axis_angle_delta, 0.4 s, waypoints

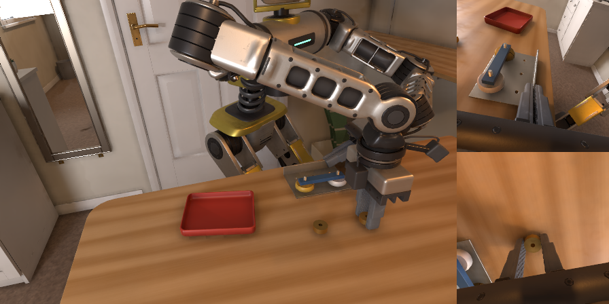R 459 -275 795, 0 0 -100, 83 -55 0, 25. L 316 -165 802, -50 -74 -45, -83 56 0, 3. Base. Camera 612 -709 1189, -67 55 -51, 67 73 -9

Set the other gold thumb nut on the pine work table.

right gripper: 3.6
left position: 0.0 0.0 0.0; rotation: -0.49 -0.87 -0.03 0.1; gripper: 0.0
base: 0.0 0.0 0.0
